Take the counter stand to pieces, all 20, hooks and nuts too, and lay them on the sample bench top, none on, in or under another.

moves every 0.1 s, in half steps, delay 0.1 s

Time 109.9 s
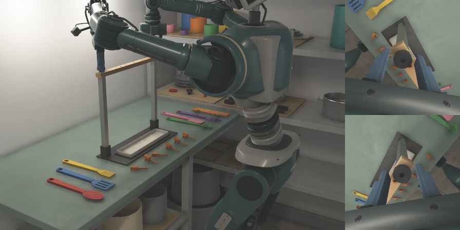C519 R479583689500600500600500510044e552542700 L435585616500600500484500599044e456541544

R498500500502616500500e502486496 L500500500500616502500
R500500500502608500500 L500500500500608502500
R500498500502570500500 L500500500500570502500
R500500500500528500500
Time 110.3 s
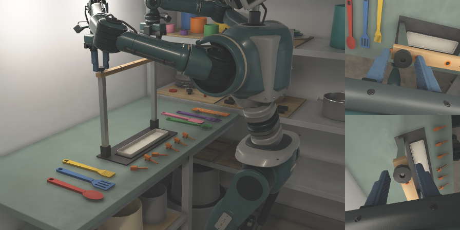C519 R479583689500600500576500434044e553540699 L435585616500600500561500579044e455543544

L500500500500504500500
R500500500500500500460 L500500500500500500460
R500500500500500500460 L500500500500500500460
R500500500500500500462 L500500500500500500460
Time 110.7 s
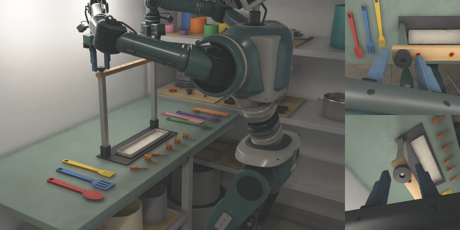C519 R479583689500600500567500425038e553540699 L435585616500600500570500571040e455543544

hold
hold
hold
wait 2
R500500500500466500500 L500500500500466498500e502492500
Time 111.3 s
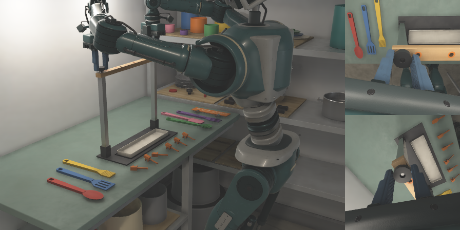C519 R479583689500600500567500425029e553540699 L435585616500600500570500571029e455543544

R500500500500430500500 L500500500500430498500
R500500500498404500500 L502500500500404498500
R500500500498392500500e500506502 L502500500502392498500e504490498
R500500500498386500500 L500500500502386498500
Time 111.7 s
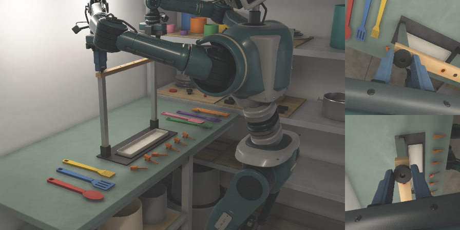C519 R479583689500600500595500468029e552541700 L435585616500600500526500596029e455542544

R500500498498384500500 L500500502502384498500
R500500500498384498500 L500500502502384498500e504488498
R500500500498384498500 L500500502502384498500
R502500500498384498500e498502500 L500500500504384500500
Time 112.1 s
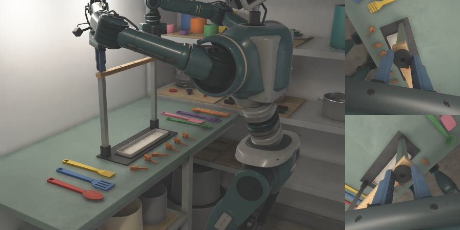C519 R479583689499600500583500556029e552543700 L435585616500600499438501579029e456539544

R502500500498384498500 L500500500504384500500
R502500500498384498500 L500500500504384500500e504486494
R500500500498384498500 L500502502502384500500
R500500500498382500500 L500502502502384500500
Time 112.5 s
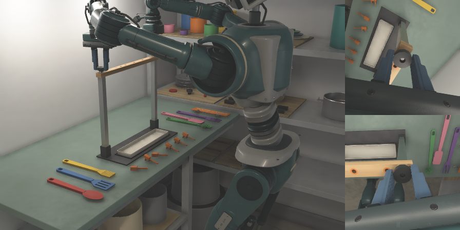C519 R479583689500600500514500599029e552545700 L435585616500600500400500508029e457536544

R500500498498384500500e498506500 L500502500502384500500e506484496
R500500498498384498500 L500502500502384498500
R500500498498384498500 L500502500502384498500
R500502500496384498500e498506500 L500502502502384498500e506486502
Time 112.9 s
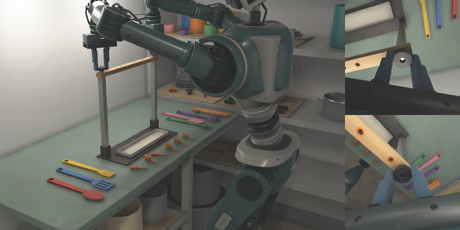C519 R479583689500600501445499583029e551546700 L435585616500600500420499440029e458534544

R502502500496384498500 L500502500502384498500
R502502500496384498500 L500502500502384498500
R500502500498384498500 L500502502502384498500e508484501
R500502500498384498500 L500502502502384498500
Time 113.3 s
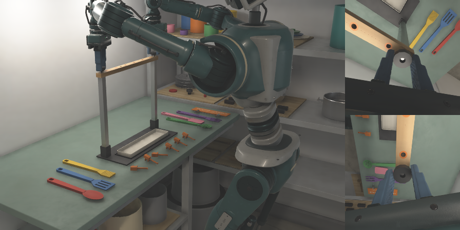C519 R479583689499600500401499515029e551547701 L435585616500600499491499400029e459531545

R502502500498384498500e498502500 L502502502504384500500
R500502500498384498500 L500502500502384500500
R498502500500384500500 L500502500502384498500e512480503
R498502500500384500500 L498502500502384498500
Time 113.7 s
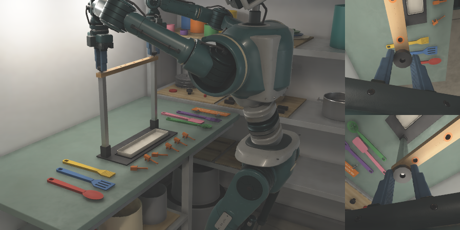C519 R479582689500600500422500437029e551548701 L435585616500600499567500426029e461528545

R500502500500390500500e500502500 L500502500500390500500
R500500500498420500500 L500502500500420500500
R500498502498456500500 L500500502500456500500
R500492502500482500500 L500492500
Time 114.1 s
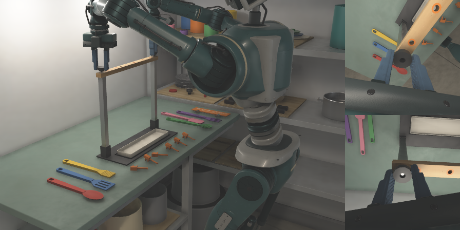C519 R479582689500600500477500403029e550549701 L435585616500600500599500483029e463525546

R500482500 L500482500500496500500
R500472500 L500472500
R500470500 L500472500
R500482500 L500482500
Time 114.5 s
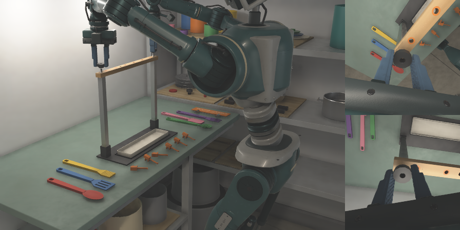C519 R479578689500600500482500402029e550548700 L435581616500600500599500487029e464523546

hold
L500498500
hold
R502498498500502500500 L502498496500502500500
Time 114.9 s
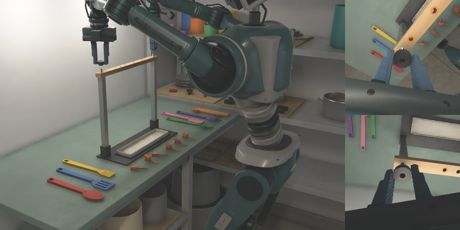C519 R479577689500600500481500402029e550547700 L435579616500600500599500487029e464523546

R521494490500506500500e519486509 L519494483502510502500e506486474
R542492481500510500500e539478517 L537490467502520502500e510482451
R558500474500514500500e548486524 L552494454502530504500e509486432
R562512473498518498500 L558506446502538502500e505498426
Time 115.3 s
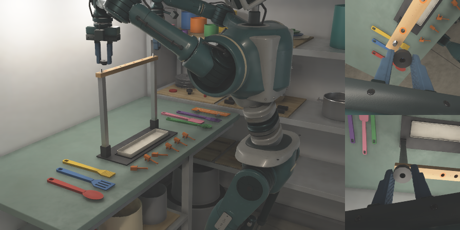C519 R485576686500600501476500403029e554544701 L440578611499600501597502478029e465521541

R560532476498522498500 L556528446502540502500e503506426
R556550480500526500500 L552546444500540502500
R553568482500528500500 L548562447498540500500
R551580484500528500500 L544572449498540500500
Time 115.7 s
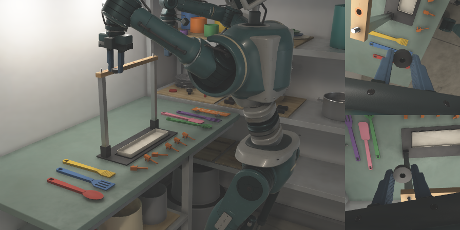C519 R497584681500600500461500408029e564546707 L452585600497600502587504451029e466522526

R549590488500530498500 L538586453498540500500
R547596489500530500500e543536517 L533592456498540500500
R545602489500530500500e541536515 L527600460496540498500e482558471
R543604491500530500500e537548513 L523604464496540498500e480566474
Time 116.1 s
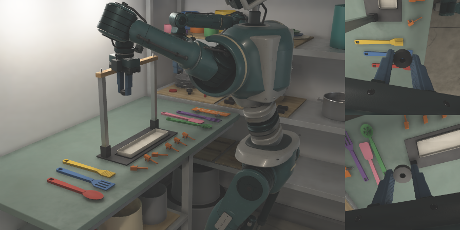C519 R507603679500600500442500419029e573554711 L459603590498600502569503428029e464530516

R541608493500532500500 L516610467498540500500e480574478
R541608493500532500500 L512610471498540500500e483568485
R541608493500530500500 L508612473498538500500e485572487
R538608495500528500500 L506612472498540500500e488570493
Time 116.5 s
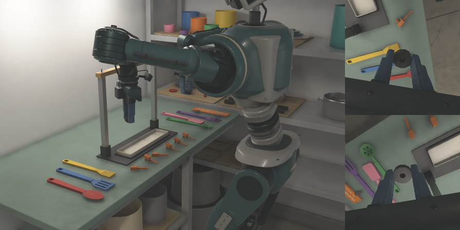C519 R515626677500600500425500434029e580564713 L463625583499600500545501411029e460544512

R534604495500526500500 L502612476498540500500e490572493
R532602496500526500500 L500610478498540500500e492566497
R530598496500524500500 L497606480500540500500e494566498
R528592496500520502500 L497598482500538500500
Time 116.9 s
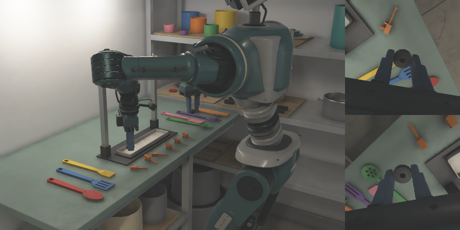C519 R523650676501600500413500452029e585575713 L463651578500600500514500401029e458562511

R522582496502516502500 L499590484500534500500
R518572497502512500500 L499580490500528500500
R510558499500508500500 L498562494500516500500e500538506
R504546500 L498546498e502536502
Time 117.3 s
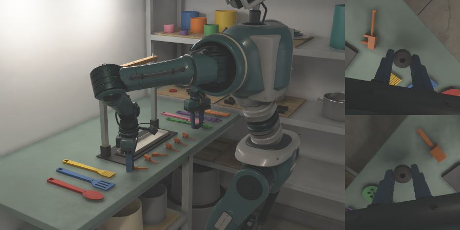C519 R527666676500600500408500460029e586581712 L463668575500600500494500400029e457571514

R500528500500500500500 L500528498e502524504
R498514500500498500514 L500514500502500502514
R500506500 L500506500
L500502500500500500500
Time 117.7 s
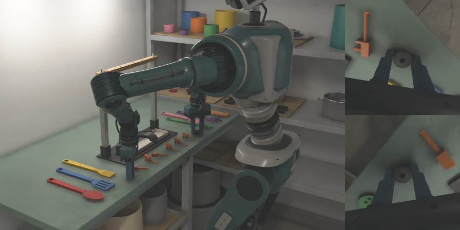C519 R527670676500600500408500460034e585583711 L463672575500600500494500400036e457574514

R500500500
hold
hold
R500482500 L500482500
R498466500 L498466500500502500500
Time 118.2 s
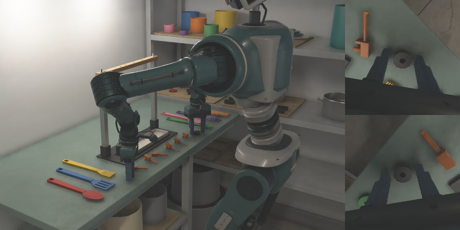C519 R527670676500600500409500460043e585583711 L463672575500600500494500400043e457574514

R494464498500504500500 L494470498498510500500
R489470491500506500500 L488486499498520500500
R481458489500508500500 L488484505496528498500
R473436486500512500500 L491474513496534498540
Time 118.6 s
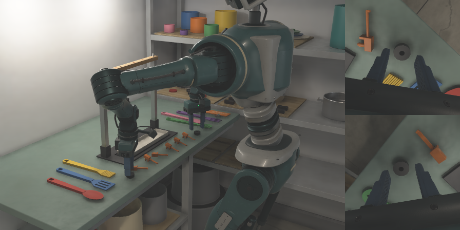C519 R526663675500600500408500462043e585581712 L462667575500600499487499401043e457571512

R467420484500514500500 L496470524496538498540
R465416479500516500500 L498474532498540498540e487480535
R462414477500518500500 L499478538498540498535e487484539
R460412477500518500500 L503480542498540500500e487486543
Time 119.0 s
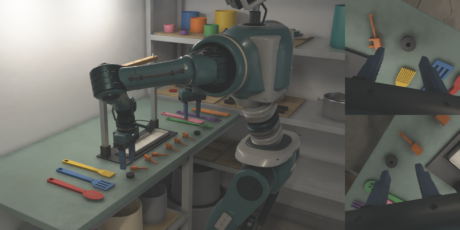C519 R519646671500600500404500472043e579575712 L460661580501600497458498409069e455567519

R457410479500518500500e454462495 L507484547496540500500e486492549
R458410477500520500500 L504486550498540500500
R454408477500520500500 L506490553498540498500
R456410475500522500500 L508494553498540500500
